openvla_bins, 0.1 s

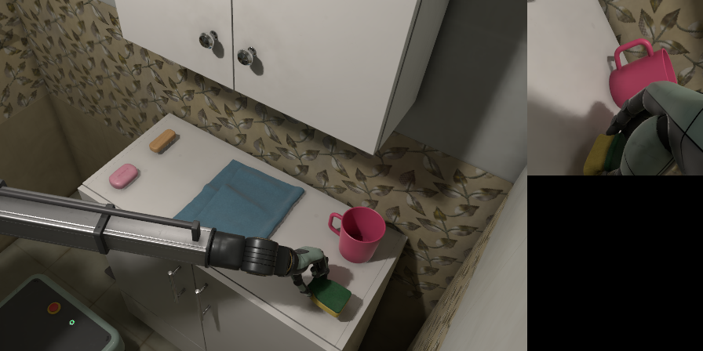R 122 256 1157, 39 79 48, 57 -61 55, 39, tips 16 18 125, 23 72 125, 7 73 126, -10 41 58. Camera 1098, 2 -65 -76

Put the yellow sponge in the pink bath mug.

128 128 128 128 128 128 66 128 128 128 128 128 128 128 128 128 128 128 129
